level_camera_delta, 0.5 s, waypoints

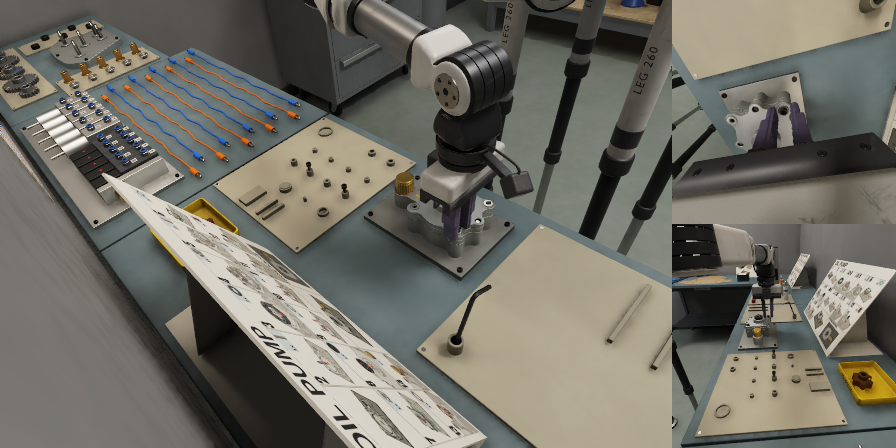R 116 463 434, 0 100 0, -74 0 -68, 18. Base. Camera 527, -9 71 70, 99 13 0

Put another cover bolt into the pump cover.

R479473519500480500500
